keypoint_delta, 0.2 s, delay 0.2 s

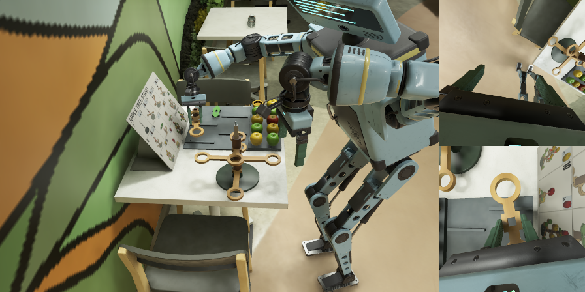R -158 920 1372, 5 87 -49, -100 0 -10, 37. L 151 571 718, 0 100 0, -20 0 98, 110. Base. Camera 1749, -3 61 79, 100 5 0

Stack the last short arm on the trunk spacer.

R523434417534500535567500497 L500501500 B500500500
